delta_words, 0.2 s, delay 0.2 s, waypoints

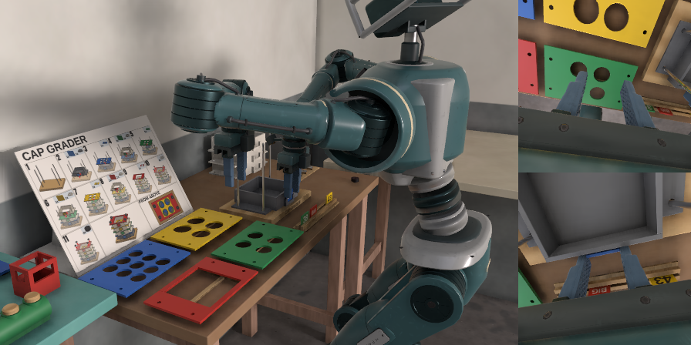R 90 526 1383, -3 100 1, 50 1 87, 39. L -59 424 1200, 0 100 0, 49 0 87, 45. Base. Camera 584, 0 32 95, 100 0 0

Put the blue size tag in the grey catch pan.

R left 1 down 2 tipaway 0 close 6 L right 0 tipaway 0 B500500500
